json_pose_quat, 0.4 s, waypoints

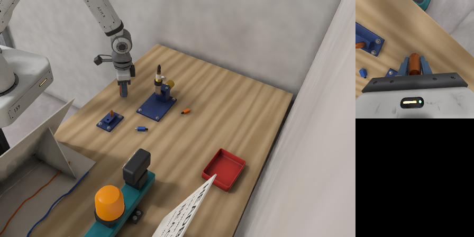R 459 211 36, 0 0 -100, -47 88 0, 29. Base. Camera 873 -671 852, -15 70 -70, 96 28 8
{"arm": {"position": [0.459, 0.211, 0.036], "rotation": [0.002, -0.243, 0.970, 0.000], "gripper": 0.029}, "base": [0.000, 0.000, 0.000]}

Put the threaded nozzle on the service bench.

{"arm": {"position": [0.458, 0.212, 0.027], "rotation": [0.002, -0.243, 0.970, -0.001], "gripper": 0.000}}
